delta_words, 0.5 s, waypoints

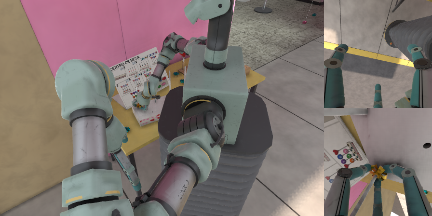R -182 911 1063, -38 84 39, -32 27 -91, 32, tips 0 -26 147, 18 10 144, -22 12 146. L -136 444 301, 0 100 0, 20 0 98, 142, tips 0 82 147, 71 -41 147, -71 -41 147. Base. Camera 988, -3 66 75, 100 4 0

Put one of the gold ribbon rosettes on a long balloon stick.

R down 1 tipaway 0 open 12t500493500i507504501m494504500 L right 0 B500500500
